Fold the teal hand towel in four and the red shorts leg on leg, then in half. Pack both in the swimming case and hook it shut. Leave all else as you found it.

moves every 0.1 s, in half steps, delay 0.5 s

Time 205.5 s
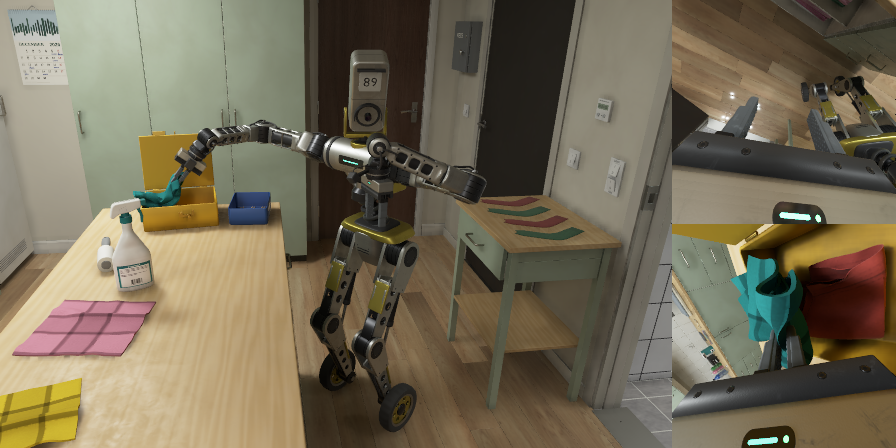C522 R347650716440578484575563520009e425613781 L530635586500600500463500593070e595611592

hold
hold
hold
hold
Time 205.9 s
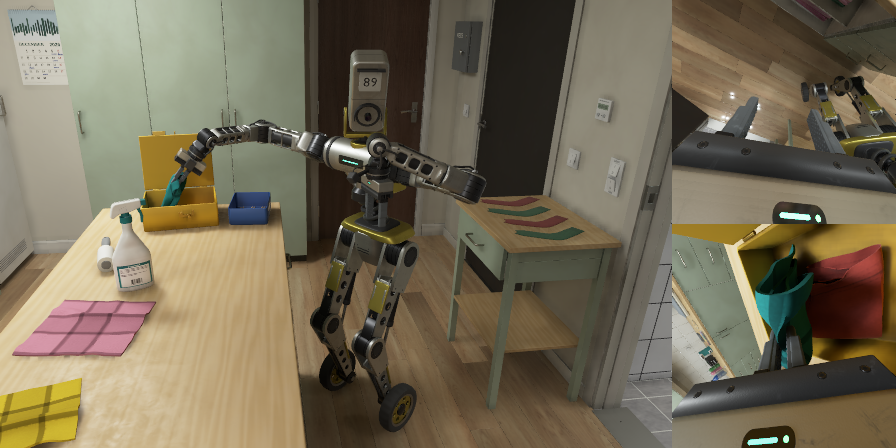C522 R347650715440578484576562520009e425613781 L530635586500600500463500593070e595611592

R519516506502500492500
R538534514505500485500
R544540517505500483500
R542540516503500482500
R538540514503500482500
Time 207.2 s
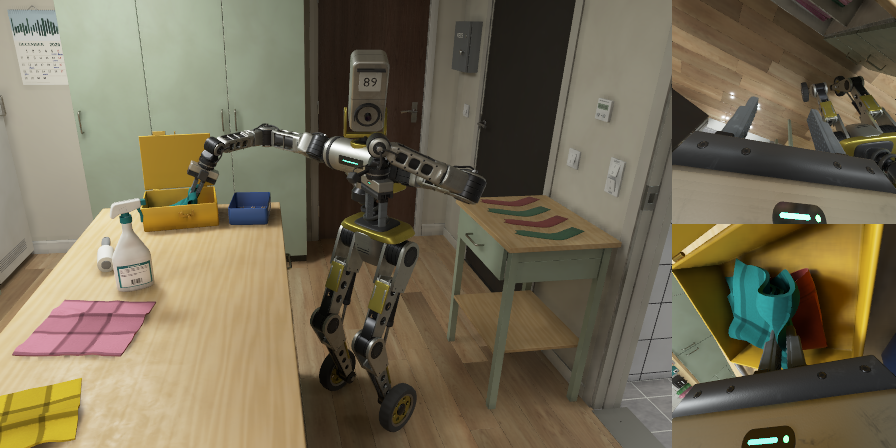C522 R363667721460591489588542524009e428618786 L530635586500600500463500593070e595611592

hold
hold
hold
hold
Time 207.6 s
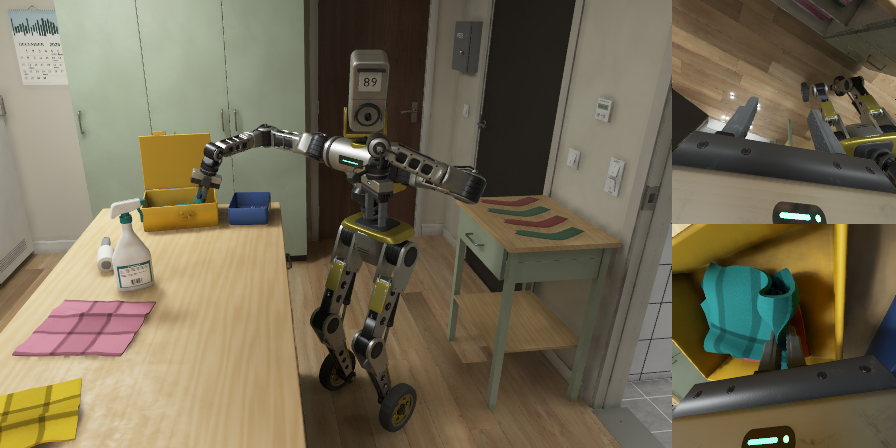C522 R367674723471595492592531525009e427618784 L530635586500600500463500593070e595611592

hold
R500502500500500500510
R500502500500500500506
R500500500
R500498500500500498500
R500498500500500500515
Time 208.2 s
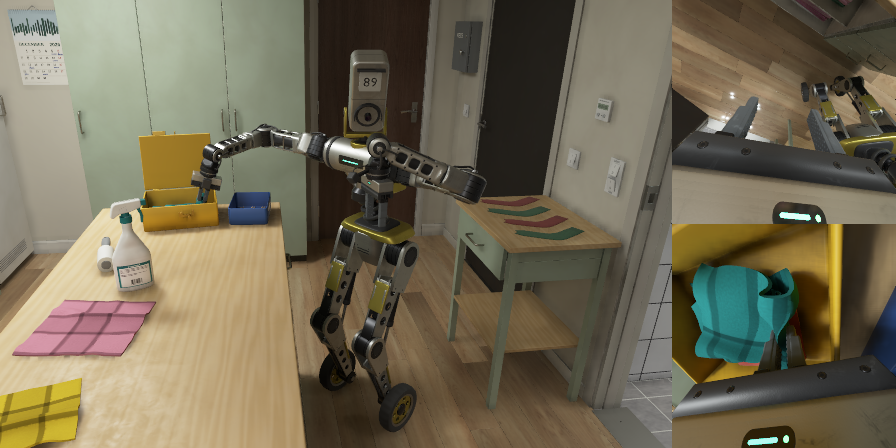C522 R368675723472596492592529525009e427618784 L530635586500600500463500593070e595611592

R500500500500500500500
R500500500
hold
hold
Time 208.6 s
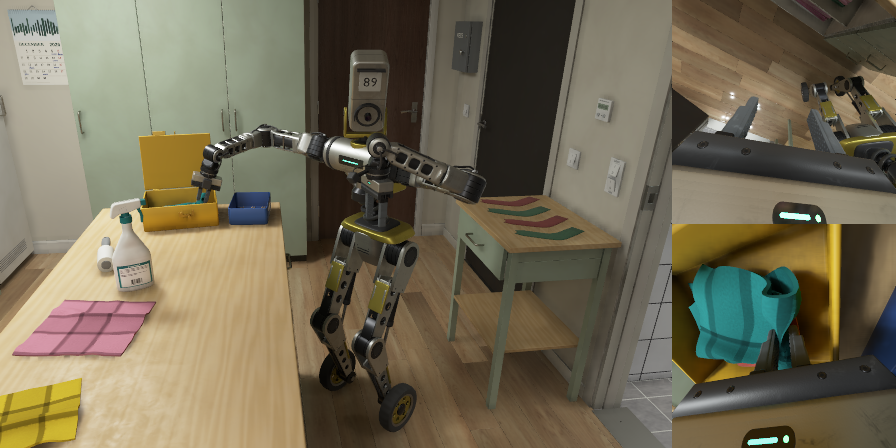C522 R368676723472596492592529525016e427618784 L530635586500600500463500593070e595611592

hold
hold
hold
hold
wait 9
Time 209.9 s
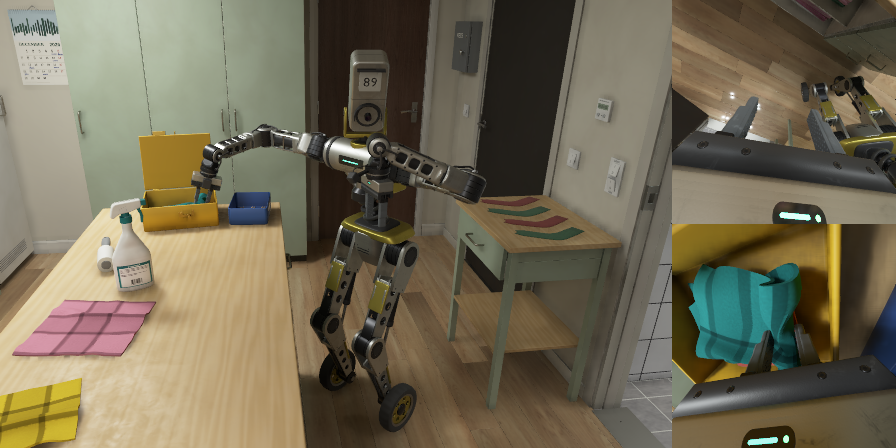C522 R368675723472596492592529525031e427618784 L530635586500600500463500593070e595611592

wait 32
R502496500500500498500
R504486501502500492500
R508476502504500491500
R512470502504500491500
R513466505502500490500
R513466505
R514466503
R512462502
R510458502
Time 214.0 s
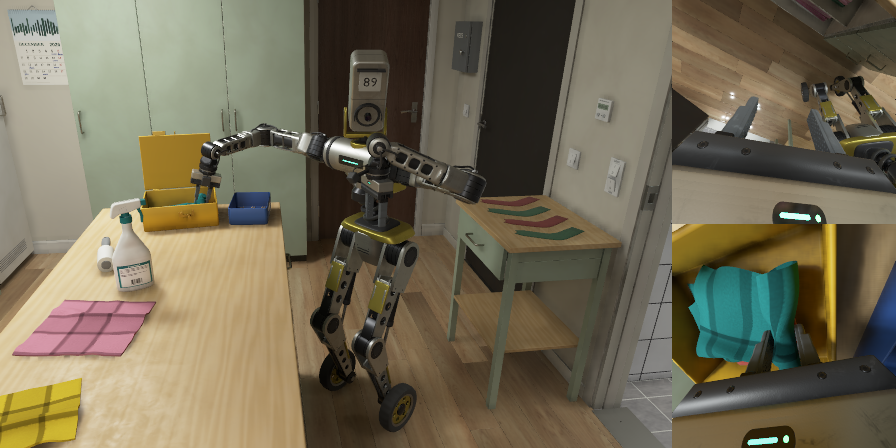C522 R369672724477597494594524525031e427616783 L530635586500600500463500593070e595611592

R507454503500500502500
R506448503499500504500
R506442501499500506500
R506438501498500508500
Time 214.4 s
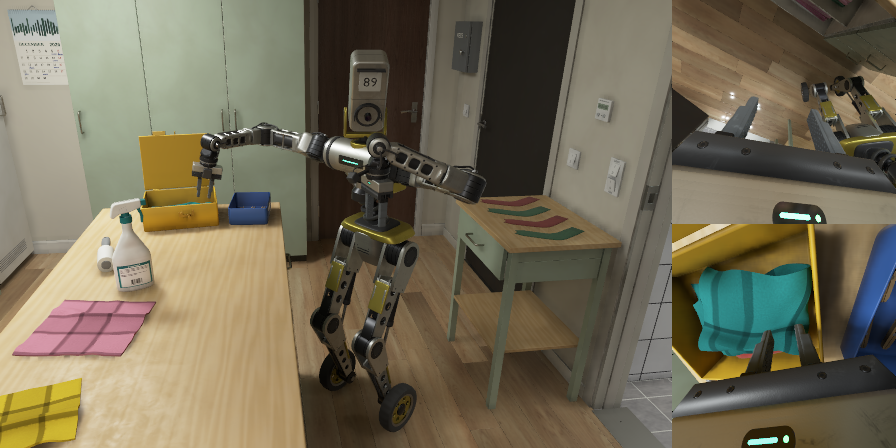C522 R372664724480598494594521525031e427616784 L530635586500600500463500593070e595611592

R502432500498500510500
R502446500498500508500
R500474500
hold
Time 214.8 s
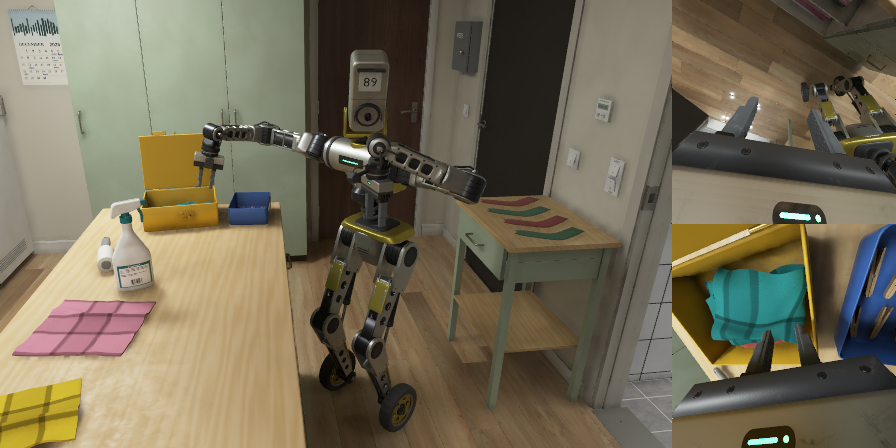C522 R374653725478597493594523525031e428616785 L530635586500600500463500593070e595611592

hold
hold
hold
R489502494496514501500
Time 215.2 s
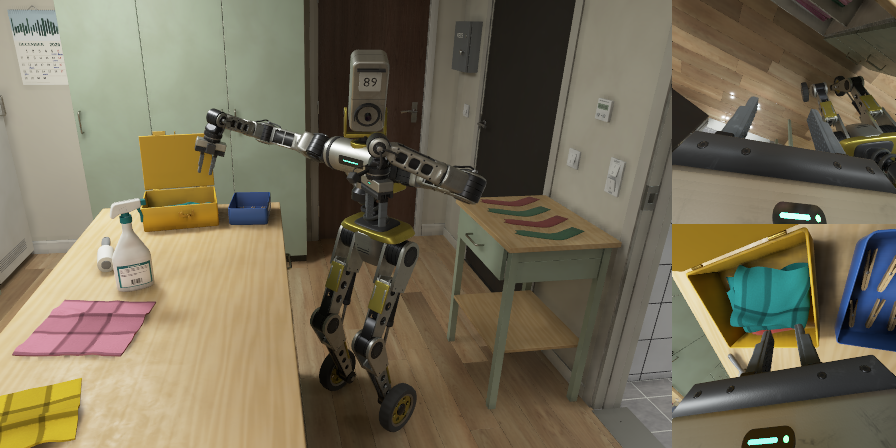C522 R374640725472596492592529525031e428614785 L530635586500600500463500593070e595611592

R478502488490528500504
R474500487486532497500
R474500489486532497500
R474500487488532498500
R476502487488532498504
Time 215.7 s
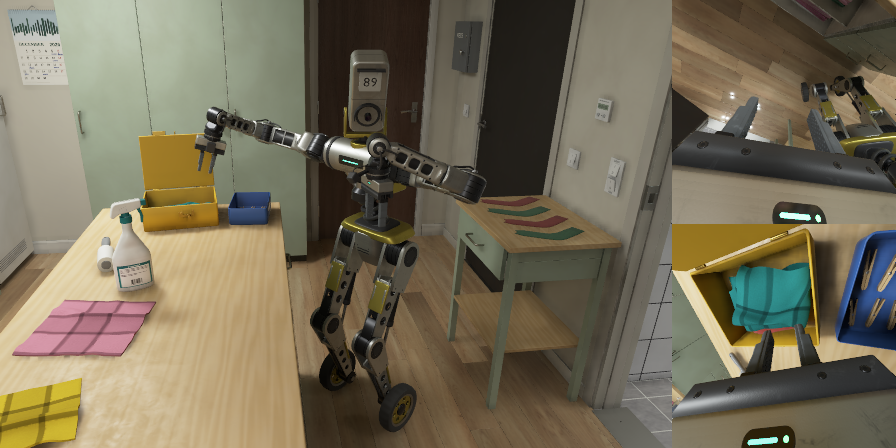C522 R374640725472596492593529524031e427614784 L530635586500600500463500593070e595611592

R476500487488532500500e494486489
R476500489488532500500e494484489
R474500489486530499500
R474504489486530497504
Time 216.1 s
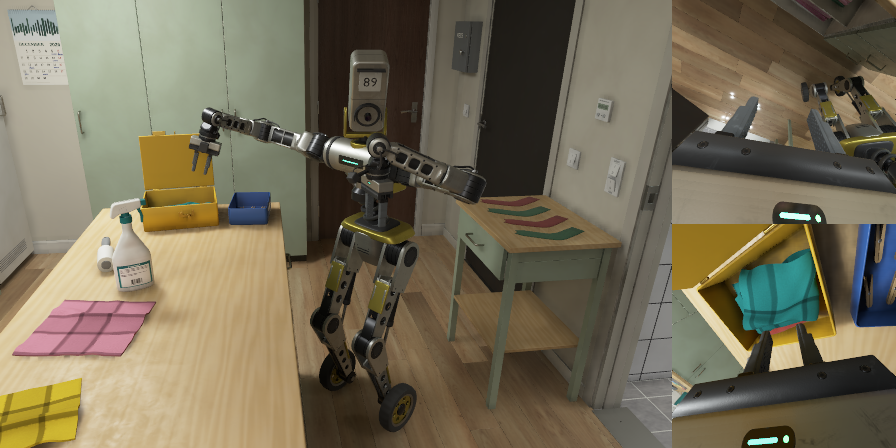C522 R368641722471595490596529498035e425612781 L530635586500600500463501593070e595611592

R476504489488532498500
R476502489488532498500
R476502489488532498500
R476502489488532498504
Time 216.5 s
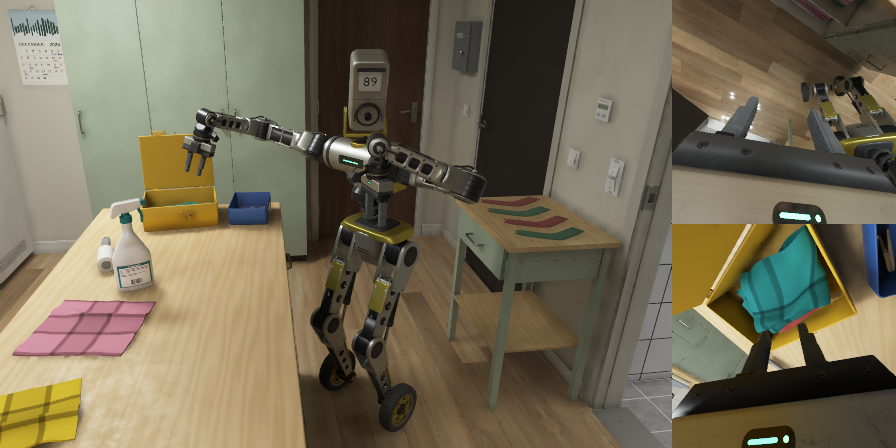C522 R363641719470595488592526472039e424609778 L530635586500600500463501593070e595611592

R477504491488532498500
R478506490486530497500
R475510491486530497500
R475512491486532497503
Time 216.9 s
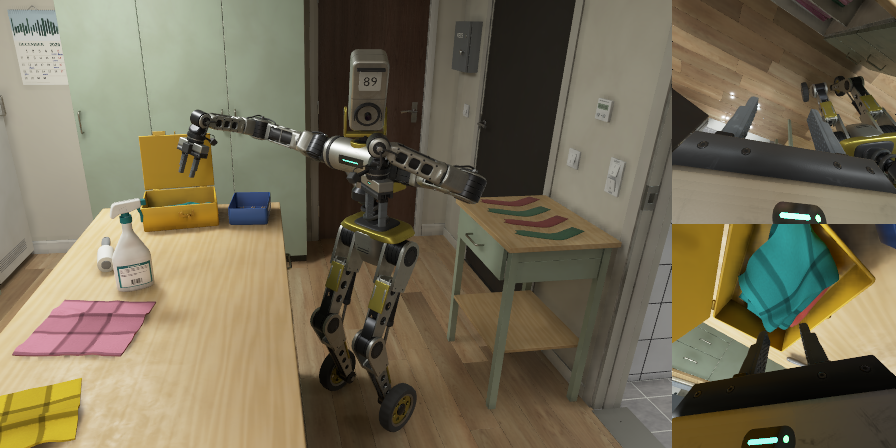C522 R357641717469594487583520448043e422607774 L530635586500600500463500593070e595611592

R477514491489532496500
R477516491489530496500
R478520490486530497500
R475522491486530497503e495496485
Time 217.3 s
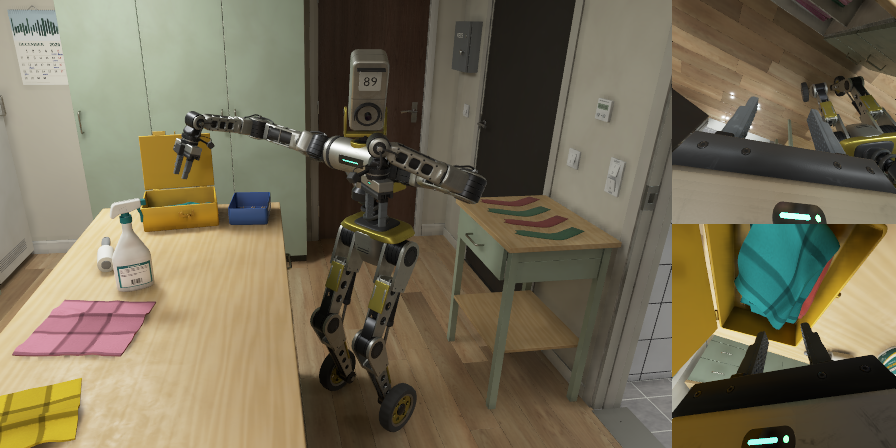C522 R352643715468594485568512428047e420606771 L530635586500600500463500593070e595611592

R475524491487530495500
R477524491487532495500
R479528492487532495500
R477528493487530495503
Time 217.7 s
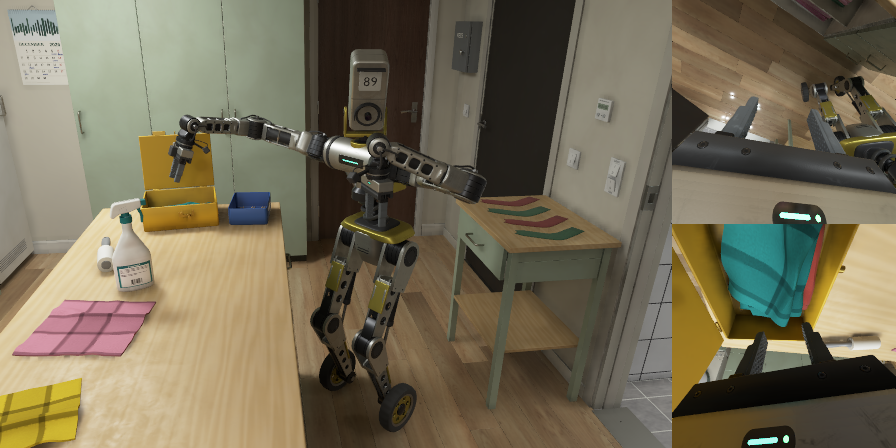C522 R347646713467593484549502413050e418607767 L530635586500600500463500593070e595611592

R477528493485530495500
R479528492487528495500
R489518496493518497500
hold
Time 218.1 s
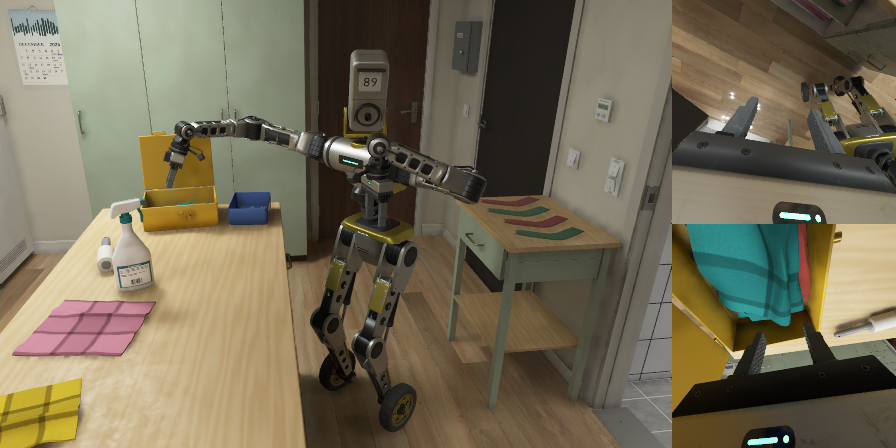C522 R341652711467593483526492404053e417607763 L530635586500600500463500593070e595611592

hold
hold
hold
R493524497494500499500
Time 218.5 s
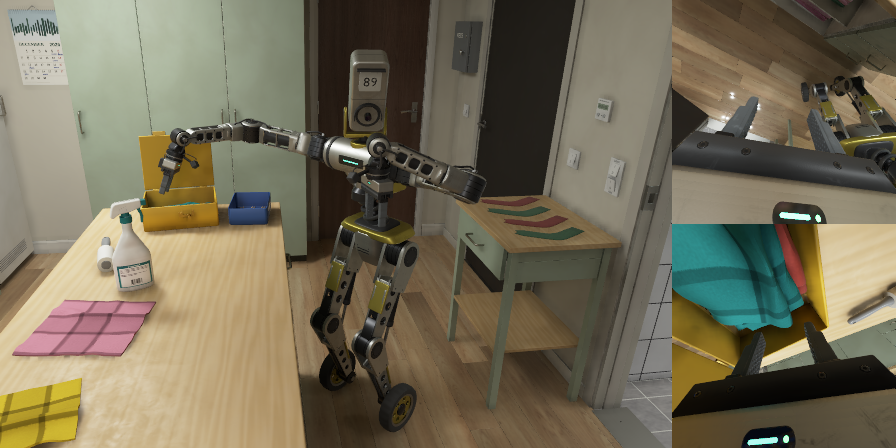C522 R337658709466592481504481402056e415608760 L530635586500600500463501593070e595611592

R487546493488500498500
R487554493489500496500
R489548494490500498500
R491546496494500499500
R490544498
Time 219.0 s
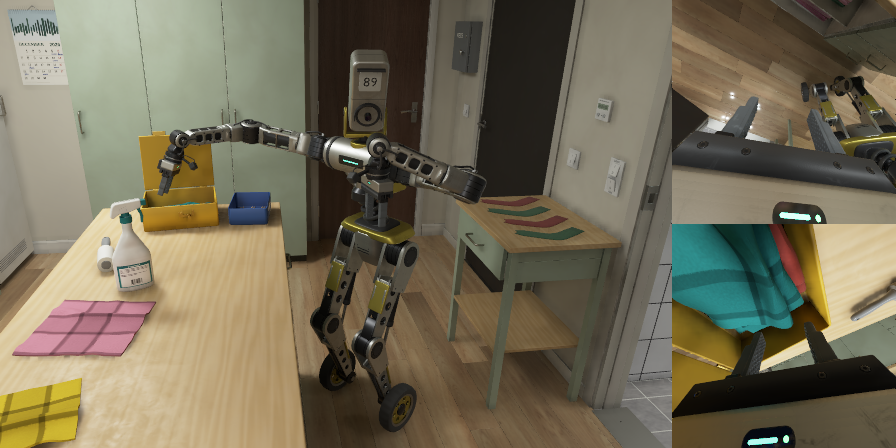C522 R336658709466592480503480402056e415609759 L530635586500600500463500593070e595611592

R491536496498500500500
R493528497
hold
hold
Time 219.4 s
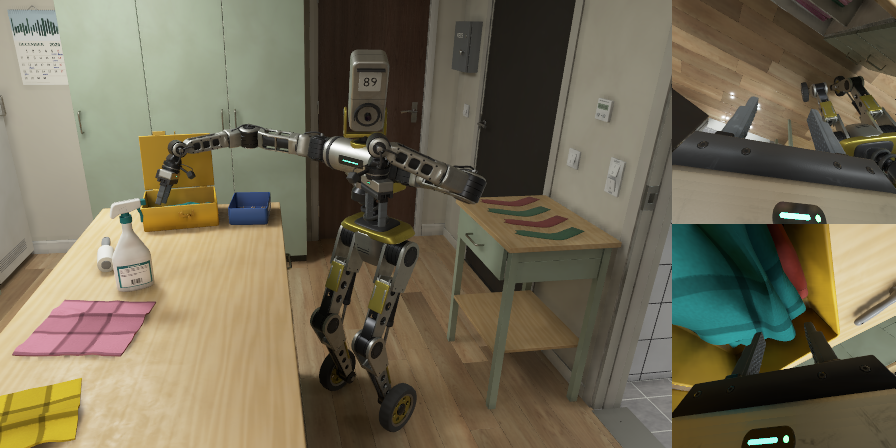C522 R334670708468591473502472404056e414614757 L530635586500600500463500593070e595611592

R500502502
R500504502500500500489
hold
hold
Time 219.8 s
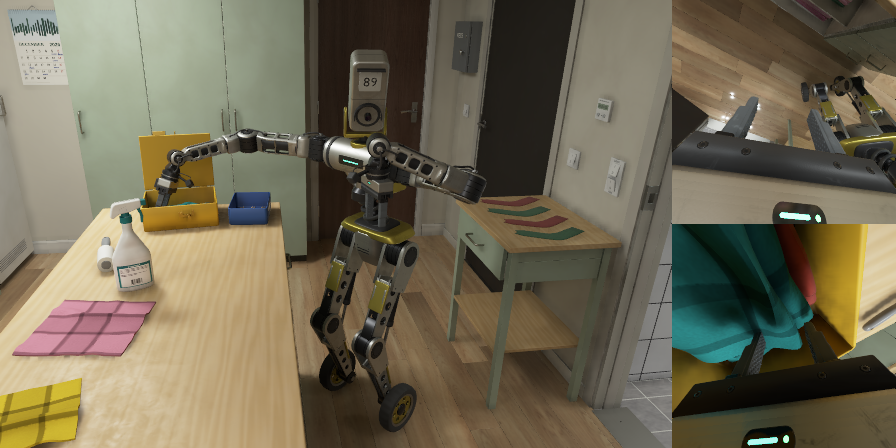C522 R332677707469591472502471404055e413617754 L530635586500600500463500593070e595611592

R500500498
R500500498498500500490
hold
R500500500500500500497
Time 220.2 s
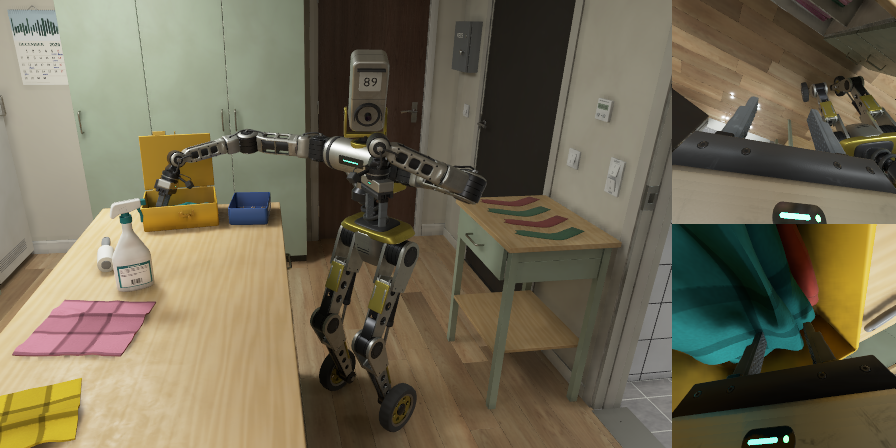C522 R332677707469591472502471404045e413617754 L530635586500600500463500593070e595611592

hold
hold
R498502498500500500490
hold
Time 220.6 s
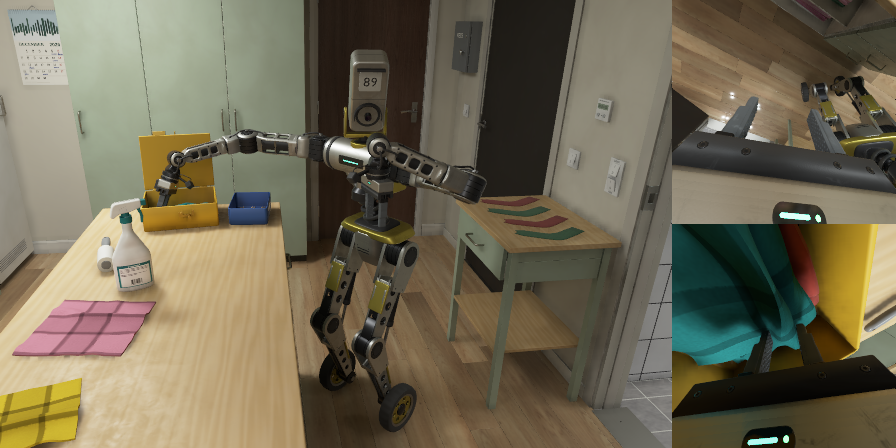C522 R332677707469591472502471404035e413617755 L530635586500600500463500593070e595611592

hold
R500500500500500500490
hold
R500500500500500500497
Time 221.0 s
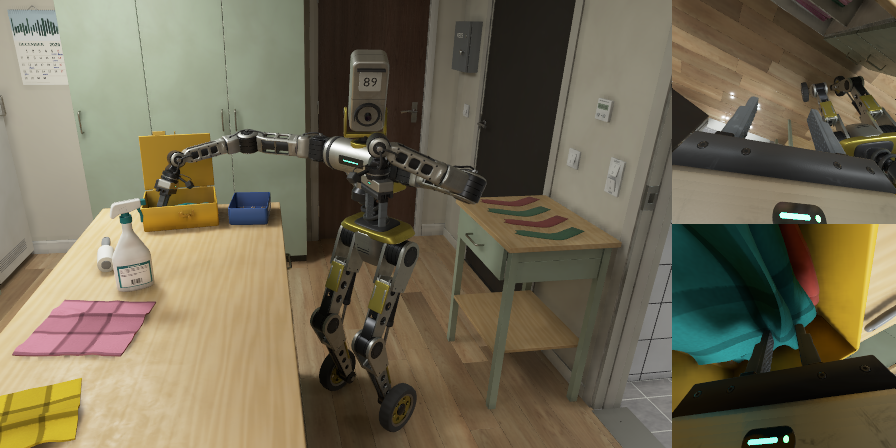C522 R332677707469591472502471404022e413617754 L530635586500600500463500593070e595611592

hold
R500500500500500500494
R500502500500500500494
R500502500500500500495
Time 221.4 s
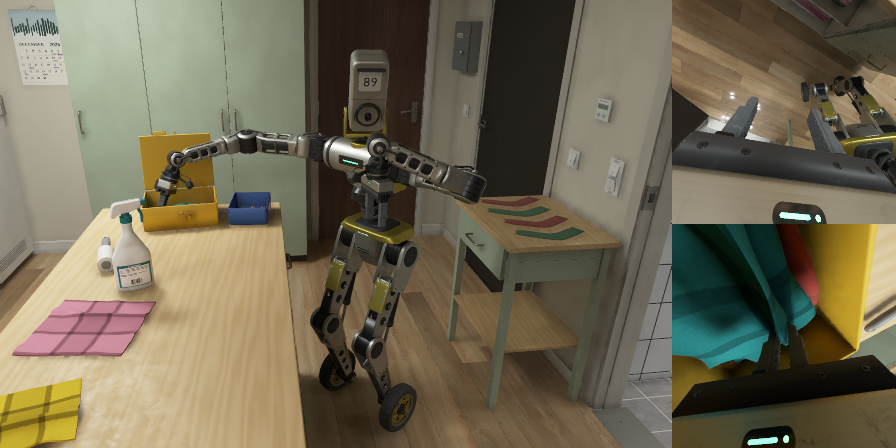C522 R332677707469591472502471404013e413617754 L530635586500600500463500593070e595611592

R500502502500500500495
hold
R500500500
hold
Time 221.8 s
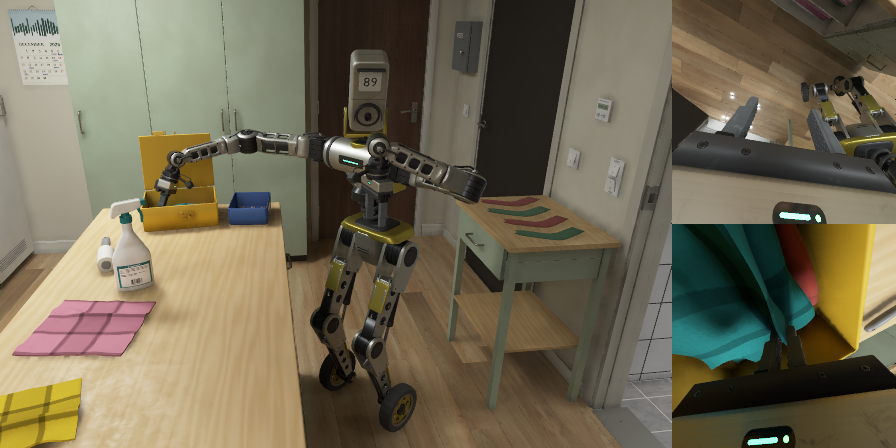C522 R332677707469591472502471404009e413617754 L530635586500600500463500593070e595611592

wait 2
R499494494502490502500
R498488487505480505500
R499488485507478507500
R499492485507480507500
R499496485507482505500
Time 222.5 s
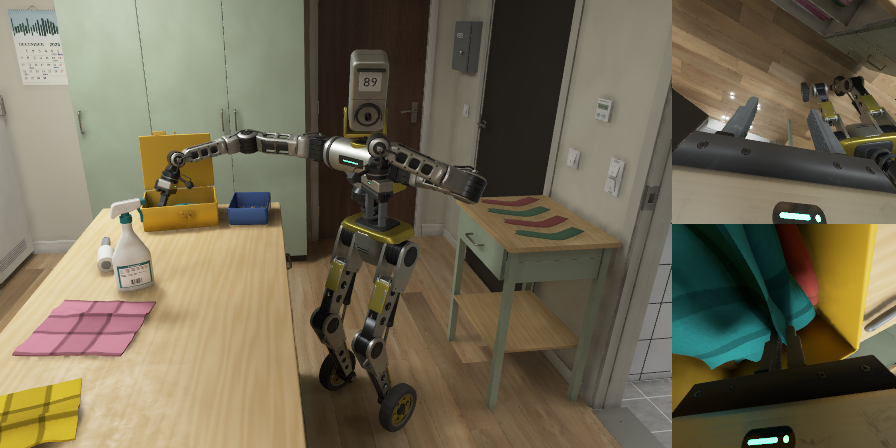C522 R332677707469591472502471404009e413617754 L530635586500600500463500593070e595611592

R498498487507482505500
R498500487505482505500
R500500488505484505500
R500502488505484505500
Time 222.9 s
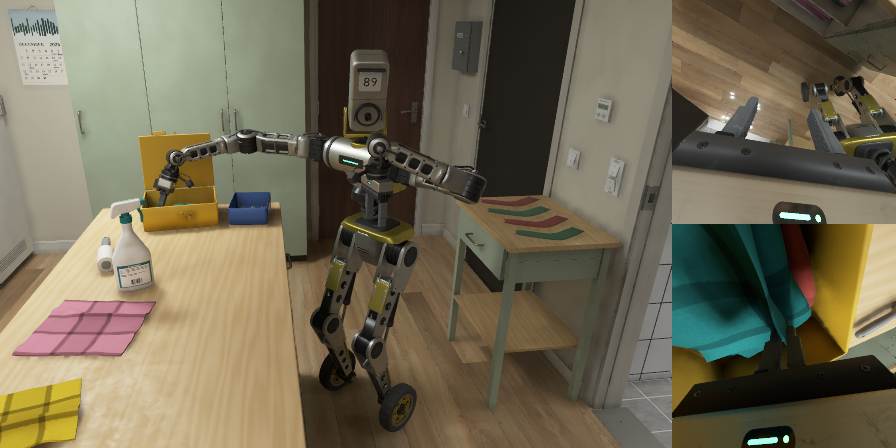C522 R332675705469591471516475404009e413616753 L530635586500600500463500593070e595611592

R500502488505486505500
R502502492504492503500
hold
hold
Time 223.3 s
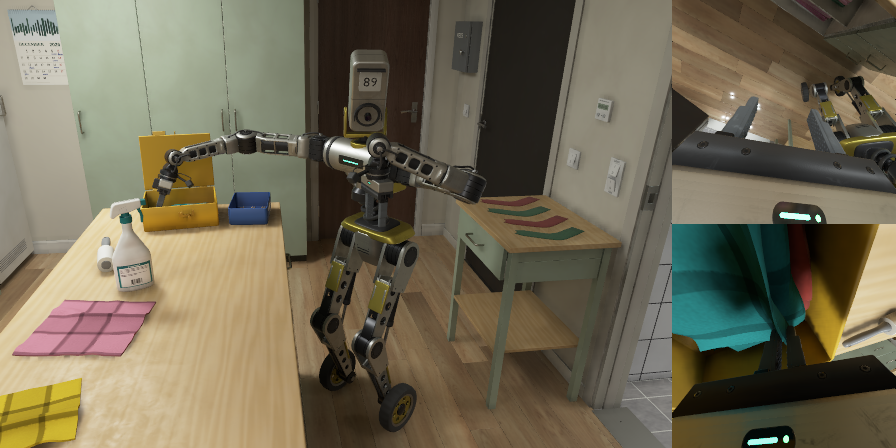C522 R332675702469591471530481407009e412616750 L530635586500600500463500593070e595611592

R500500500498500500510
R500502502500500500524
hold
R502500502
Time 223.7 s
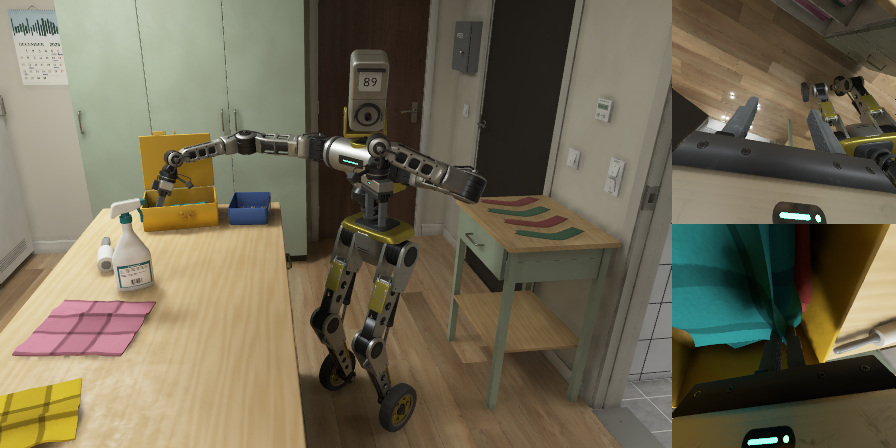C522 R332675700469591472538485409009e412616749 L530635586500600500463500593070e595611592

R505486505
R507472507502500502500
R510458510504500503500e506472522
R516448513506500501500
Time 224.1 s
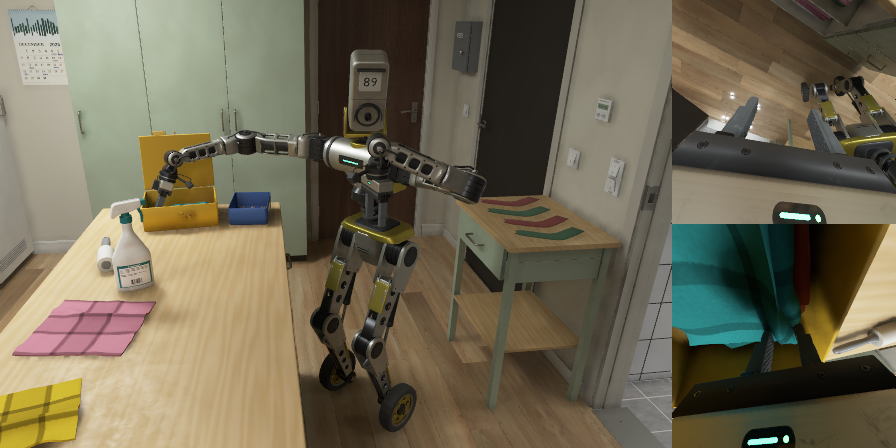C522 R332675700469591472538485409033e412617749 L530635586500600500463500593070e595611592

R518446514506502499500
R519450516506504501504
R521448516506504501500
R525446519508506500500
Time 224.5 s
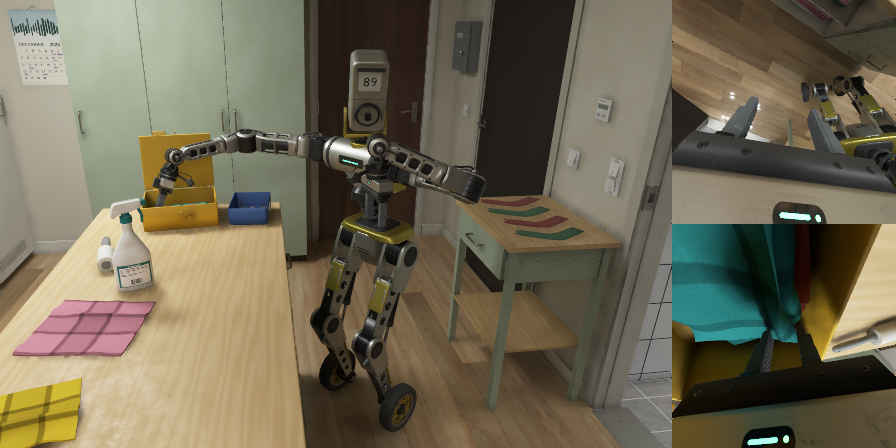C522 R333671702468591473538486409033e413613753 L530635586500600500463500593070e595611592

R526444521508508500500
R528444524508510502504
R532442527510512502500
R532444525510512502500
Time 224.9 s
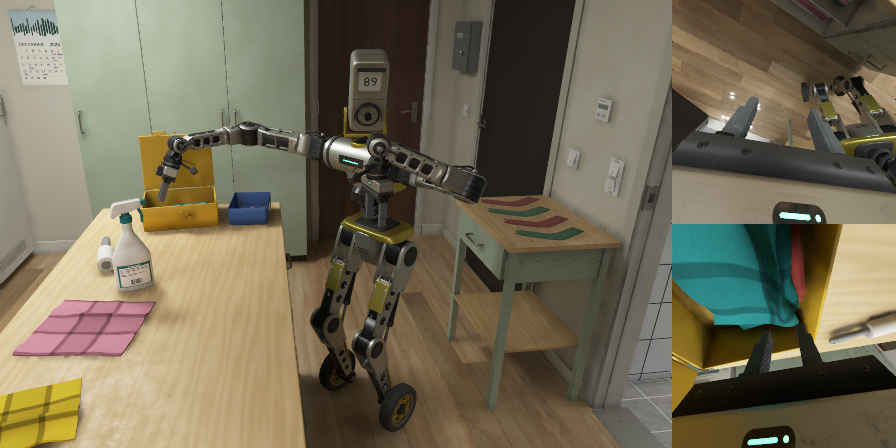C522 R337659705467592477537491407037e415608759 L530636586500600500463500593070e595611592

R519464516
hold
R498502500500502498500
hold
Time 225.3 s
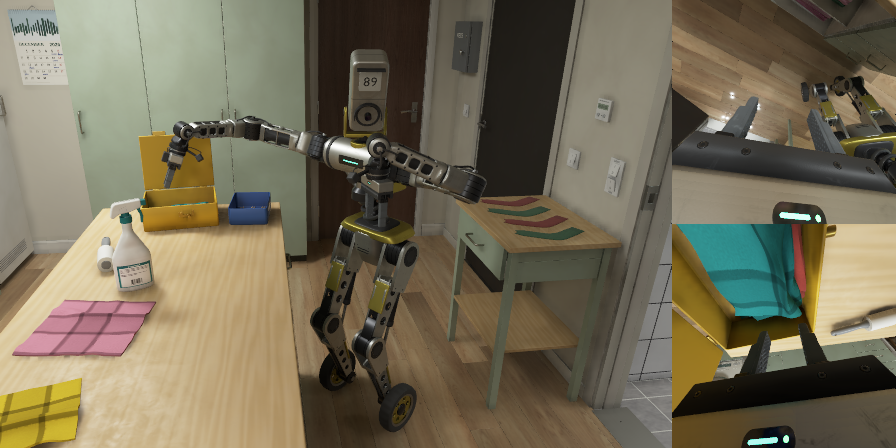C522 R343647710465592485531497405041e418604765 L530635586500600500463500593070e595611592

R500500498500500500500
R500494500
R499464504499500504500
R497434507498500508497
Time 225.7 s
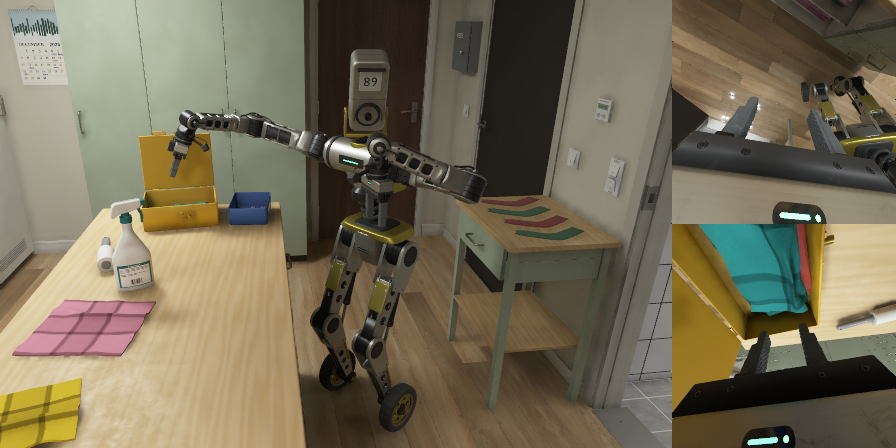C522 R347640713464593490526500404041e418603766 L530635586500600500463500593070e595611592

R495422515496500511500
R492424521496500511500e512478511
R489428526496500511500e512480511
R486430532493500513497
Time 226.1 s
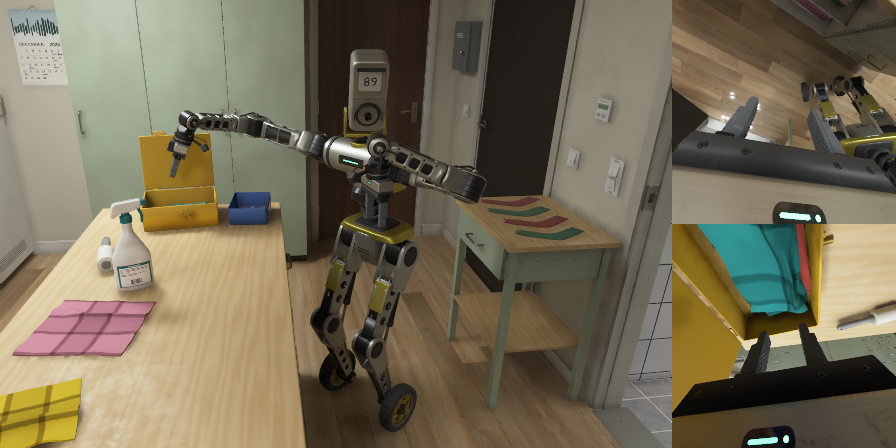C522 R346639713463593490526500403041e419603766 L530635586500600500463501593070e595611592

R483430548491500515500
R480430561491500517500
R476440573489502516500
R472456580489502514500
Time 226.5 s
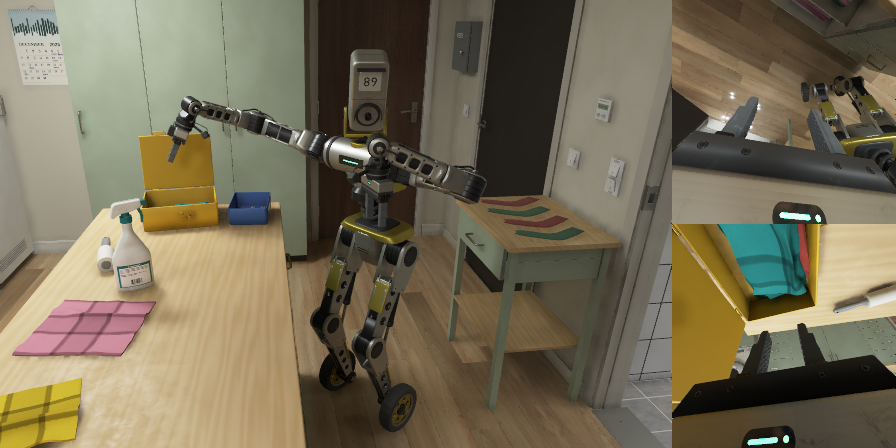C522 R345622716456589487526499403038e421598768 L530635586500600500463500593070e595611592

R475476579491500513500
R476490573494500509497
R476498569495502507500
R479500567495502505500
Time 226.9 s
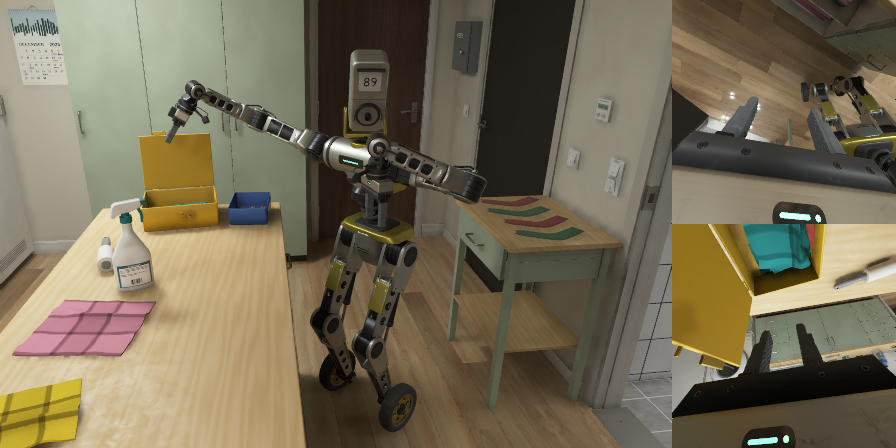C522 R341607728446582481526495404035e423599773 L530635586500600500463500593070e595611592

R479500567497500504500
R480500561497500504500
R487500536
hold
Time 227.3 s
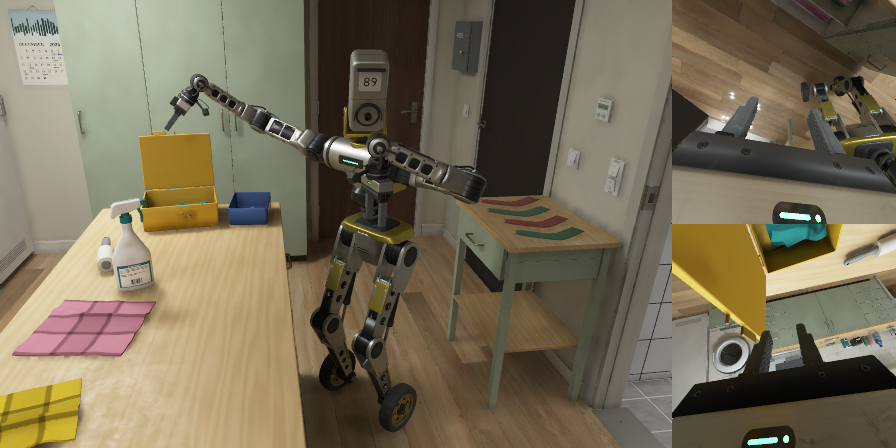C522 R335602745440576476526491404032e425602777 L530635586500600500463500593070e595611592

hold
hold
R500500500
hold
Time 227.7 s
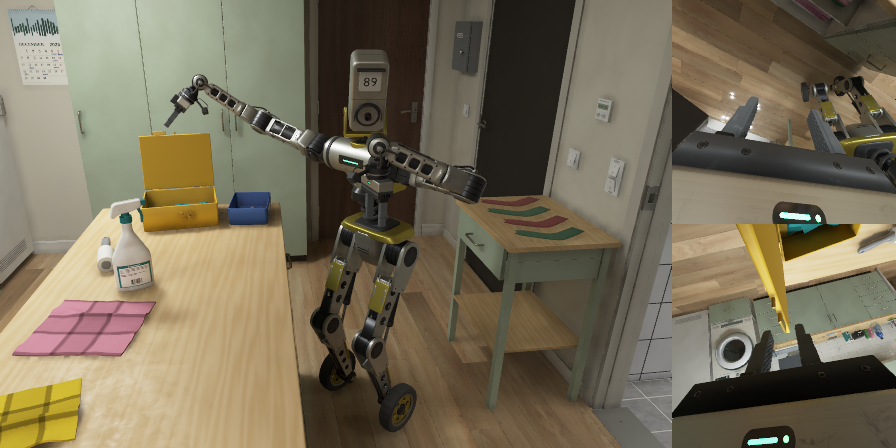C522 R331602758438574474526489404032e425602778 L530635586500600500463500593070e595611592

R497508493502500500500
R490522480504500501500
R484532477
R481530484
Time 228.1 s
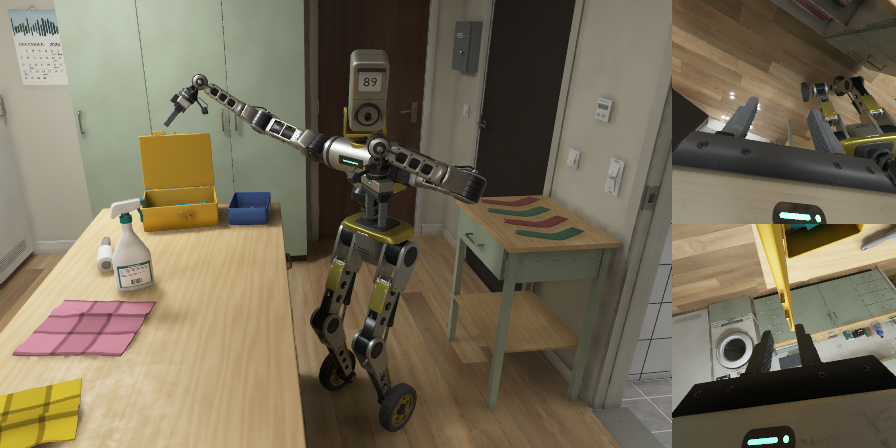C522 R331602759437574475526489404032e425602778 L530635586500600500463500593070e595611592

R481526492
R481522492500500500500
R485516495
hold
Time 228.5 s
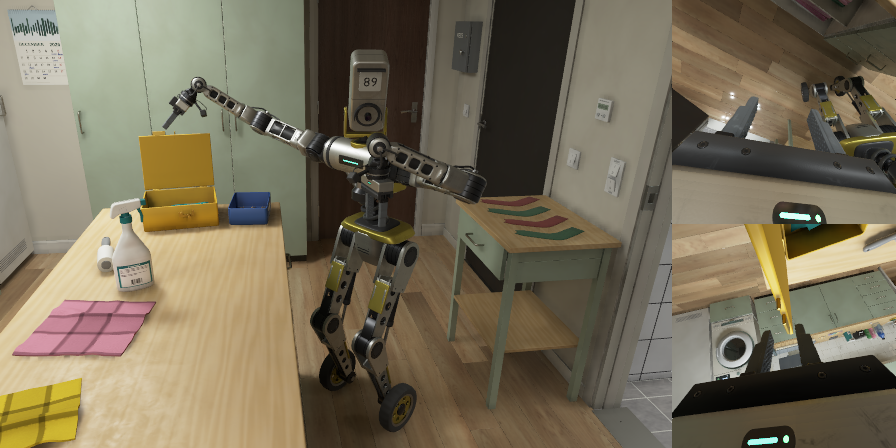C522 R329606755437574476526491404032e424603777 L530635586500600500463500593070e595611592

hold
hold
R501498496504500499493
R502496490508500500500
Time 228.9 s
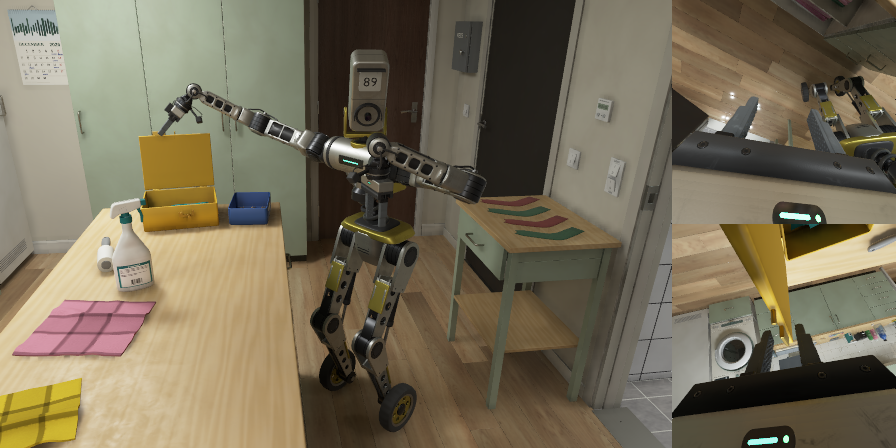C522 R325611754437574476526491404032e423603775 L530635586500600500463500593070e595611592

R503496484510500502500
R506496481508500502500
R507496475508500500500
R508496469510500500500e501488496
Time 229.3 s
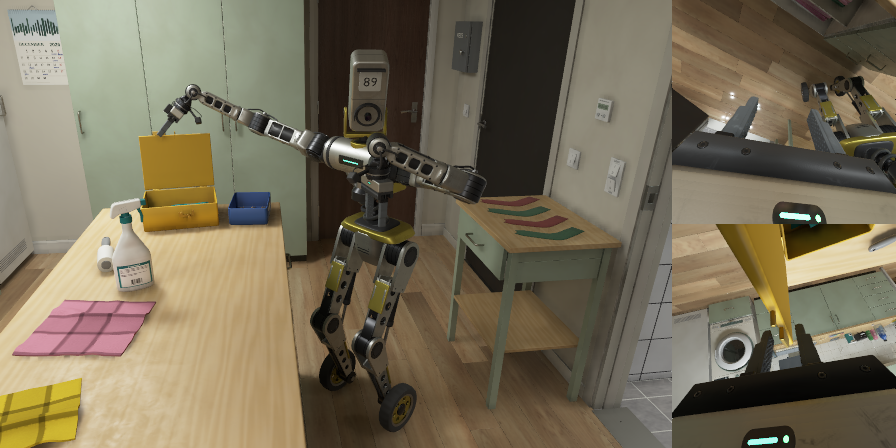C522 R325611753437575477526492404029e423603775 L530635586500600500463501593070e595611592

R508498467510500500500
R508500467510500500500
R509502465512500500500
R510502461512500502500
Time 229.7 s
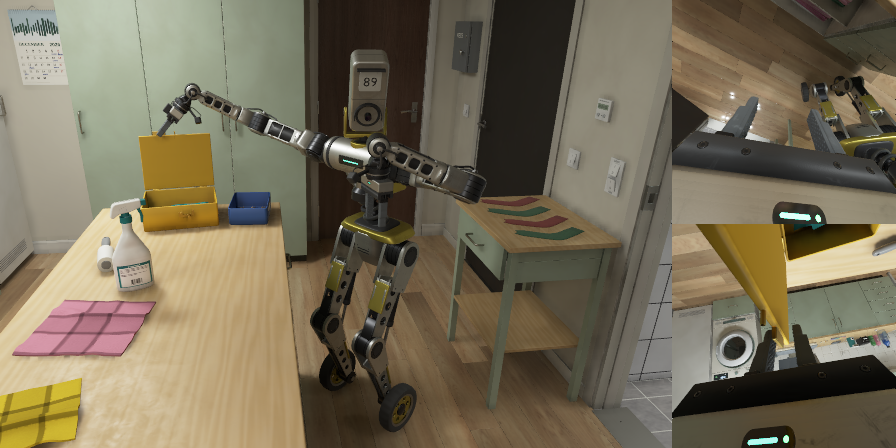C522 R326610749437576482526499403025e423602774 L530635587500600500463501593070e595611592

R512504458512500502500
R512506458512500500500
R510508459515500499500
R510510459514500501500
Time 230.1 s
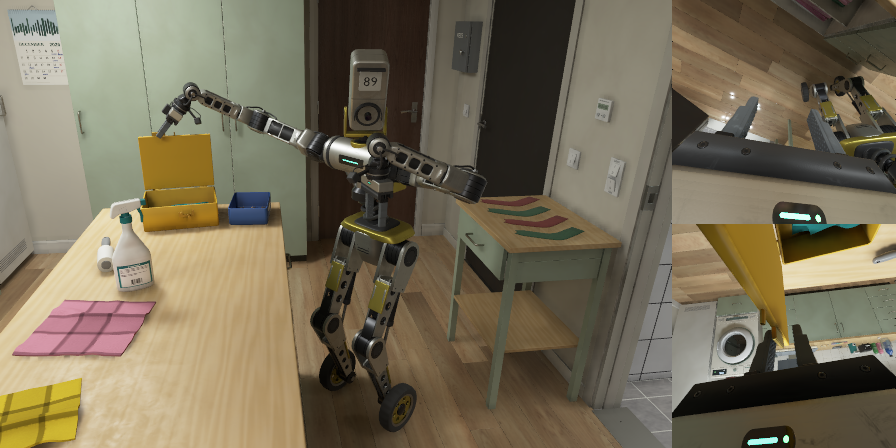C522 R328610742437577489526508404025e422600772 L530635586500600500463501593070e595611592

R510512459514500501500
R512512460514500501500
R512514460512502500500
R510516459512502500500
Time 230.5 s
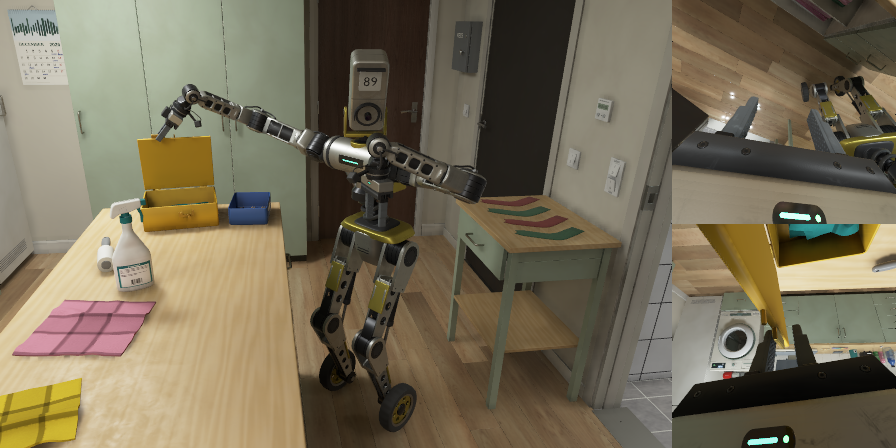C522 R330611733436577497526517405025e421599769 L530635586500600500463501593070e595611592

R510520461514500501500
R509520463514500501500
R511522463514500501500
R511524463514500503500e495488473
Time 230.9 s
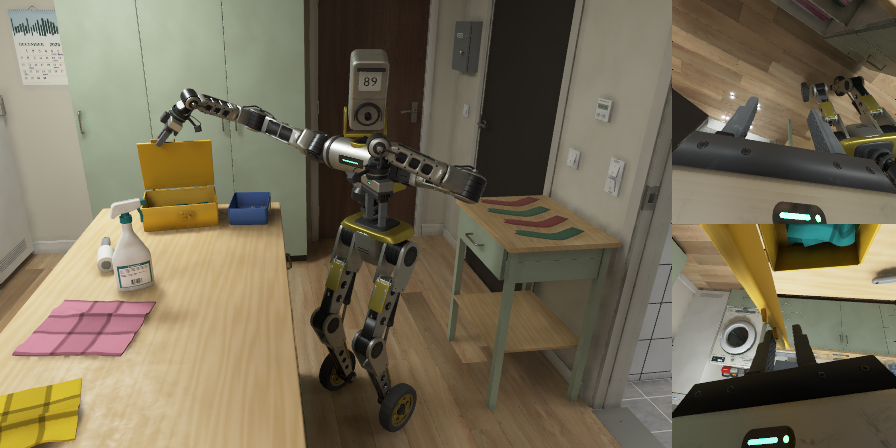C522 R333614724435576505525527407025e420597765 L530635586500600500463501593070e595611592

R509526465512502502500
R508526467512502500500
R508528467514500501500
R508530469514500501500
